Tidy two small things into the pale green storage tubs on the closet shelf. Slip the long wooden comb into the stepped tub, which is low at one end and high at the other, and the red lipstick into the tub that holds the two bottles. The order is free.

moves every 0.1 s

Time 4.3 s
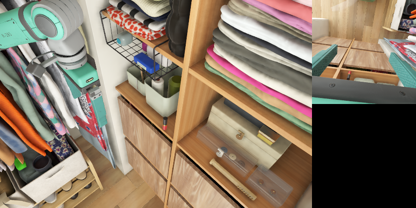C550 R452628354500600500432500573128e367598375

hold
R505498496497500499500e500495498
R513494491493500498495e501489495
R525489483487500496500e510492498
R537485475481499493497e521505506
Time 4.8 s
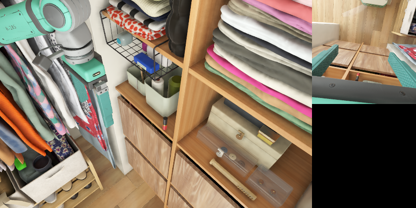C550 R458626350503599489432510573123e369595374

R546483468477498490500e527516511
R551481463475497488495e530522512
R554479461473495488500e530526512
R555478461472494488496e528531512
R554477461470494487500e526537512
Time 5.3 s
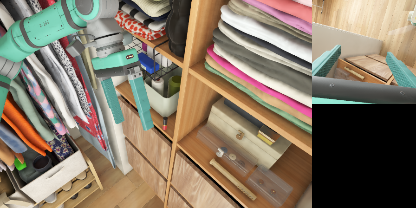C550 R490614329528578444436559549111e385606381

R552475462469493487496
R548473466468493488500
R544472470467494489495e529563509
R538471475466494489500e530572505
R532470479466495489496e529574499
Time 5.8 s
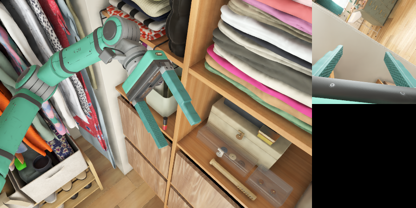C550 R514599313549525416450587497098e401634386

R526468485466496489500e527574493
R521468490466497490495e528574487
R515468496465497490500e530577479
R510468501465498490495e534581470
R504469508465498490500e532576464
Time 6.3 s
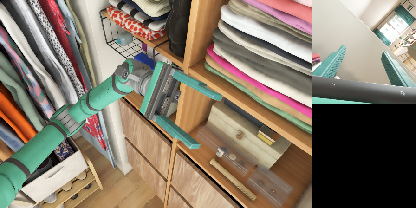C550 R523581311552463423468575442088e418673378

R500471513465499491495
R496474518465499491500e530565452
R494478522465499492493e532563443
R491483527464500493500
R489489530464501493493
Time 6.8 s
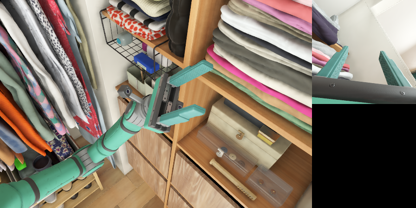C550 R520569322543417464477529407069e434706353

R487495531466501494500
R487500531468501496500
R486504532470502496491
R485508530471503496500
R485510530472503496492e520517433
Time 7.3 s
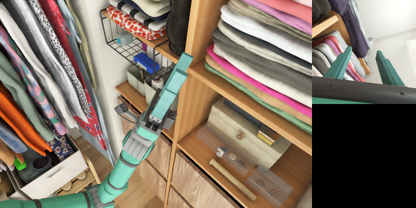C550 R514571338535407512473478406052e447723320

R483513532471503495500e518511439
R480516535470504494500e516507443
R480522536468504493493e515503446
R481529537466504493500e514500450
R483538537465504492500e511498455
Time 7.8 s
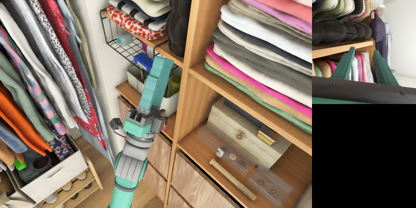C550 R504583356528424559460435435045e455727293

R485546536464504492500
R488553532464504493500
R490559528464503493500
R491563524464502494500
R491565520464502494500
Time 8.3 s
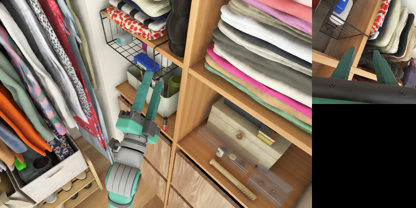C550 R499614371526470592445417489045e459725277

R493566516464502494500
R494565513465502493500
R495562510465502493500
R496559509465502492500
R498546506472502493500
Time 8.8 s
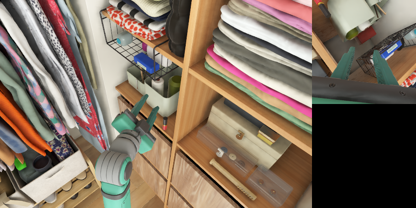C550 R496648377530525592433437539045e467718269

R499523503485501497500
R499506500
hold
hold
hold
R501521505487502494500
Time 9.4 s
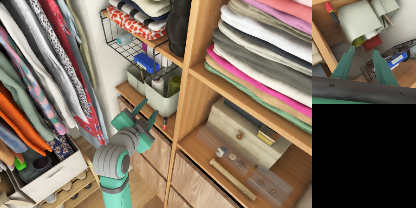C550 R496651377531532589433441545045e470714269

R503542508473504488500
R506547507470506485500e520477510
R508543504473507485500e520475506
R507534502479506488500e520471497
R507524498485505491500e519471492
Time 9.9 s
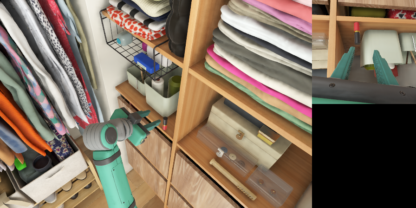C550 R499672381550556566429483568045e480702270

R505518498489504494500e514477493
R504514498492503496500e510483496
R503508499
hold
R499500500500500500500
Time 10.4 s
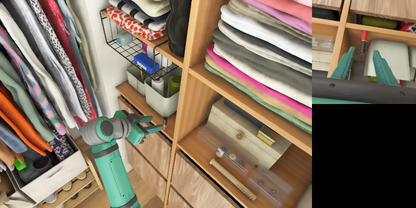C550 R501679380559560554432500574045e484695268

hold
hold
R508503506500499500497e505490496
R516506512e509483493
R518507514e506488498
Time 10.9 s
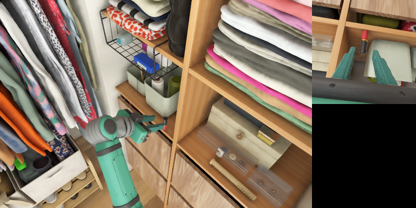C550 R504681382559560554432501573042e486691267

R516508514
R514507513500500500500
R512506511
R510505509
R509504506
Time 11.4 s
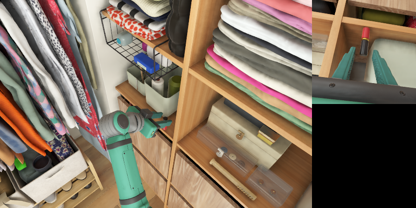C550 R511684389559560554432501573042e487690269

R505502504
hold
hold
R500500499500500500471
hold
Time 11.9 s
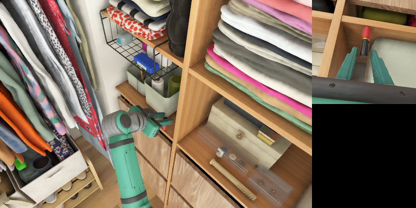C550 R513685390559560554432500573020e487690269

hold
hold
hold
R500500500500500500493
R500500500500500500504
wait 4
R500489501
R500477501e507487507
R497468503502500498500e508485509
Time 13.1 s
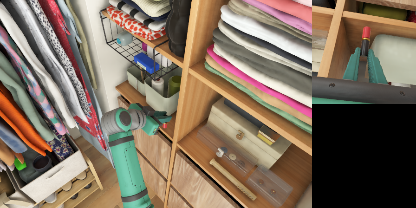C550 R513680390559560554432500573018e489687270

R492462506505499495500e507485509
R485457511508499491500e506488511
R478456516510499489500e505491514
R476457517511498488500e504493516
R478459515511498488500e503494515
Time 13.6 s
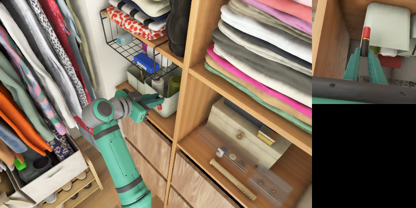C550 R504658396565542563430500572018e492681277

R483469512508499491500
R488481508505499494500
R495491504
R499497501
hold
